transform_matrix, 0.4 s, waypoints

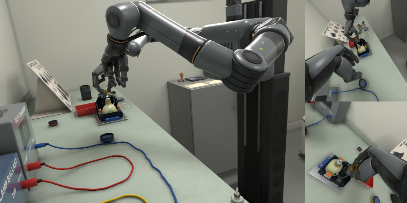R 583 -226 120, -1 -1 -100, 100 -4 -1, 13, tips 19 31 123, 25 65 125, 6 54 123, -13 41 59. L 582 35 189, 0 1 -100, -17 99 1, 30, tips 17 -24 123, 26 -70 125, 6 -71 125, -13 -40 67. Base. Camera 793 790 322, -38 -89 -26, -90 42 -10
right matrix: 0.039 0.999 -0.011 0.583 0.999 -0.039 -0.009 -0.226 -0.009 -0.010 -1.000 0.120; gripper: 0.013; thumb: 0.019 0.031 0.123; index: 0.025 0.065 0.125; middle: 0.006 0.054 0.123; ring: -0.013 0.041 0.059
left matrix: -0.986 -0.168 0.000 0.582 -0.168 0.986 0.006 0.035 -0.001 0.006 -1.000 0.189; gripper: 0.030; thumb: 0.017 -0.024 0.123; index: 0.026 -0.070 0.125; middle: 0.006 -0.071 0.125; ring: -0.013 -0.040 0.067
base: 0.000 0.000 0.000

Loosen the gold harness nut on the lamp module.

right matrix: -0.645 0.764 -0.005 0.583 0.764 0.645 -0.006 -0.221 -0.001 -0.007 -1.000 0.123; gripper: 0.000; thumb: 0.019 0.058 0.113; index: 0.023 0.043 0.117; middle: 0.006 0.052 0.121; ring: -0.013 0.041 0.058
left matrix: -0.986 -0.168 0.000 0.582 -0.168 0.986 0.004 0.038 -0.001 0.004 -1.000 0.188; gripper: 0.031; thumb: 0.017 -0.023 0.123; index: 0.025 -0.071 0.125
